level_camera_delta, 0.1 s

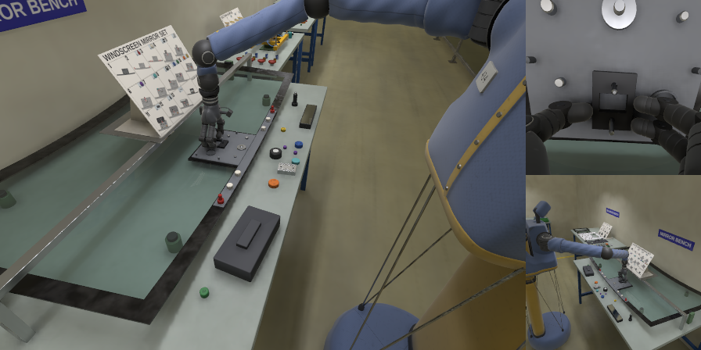R -199 654 1023, 0 100 -1, -28 -1 -96, 49, tips 0 -37 161, 15 34 161, -15 34 161. Base. Camera 701, 0 63 78, 100 0 0

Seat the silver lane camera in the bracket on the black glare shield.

R500500500500500500503t500500500i500503503m500503503 B500500500
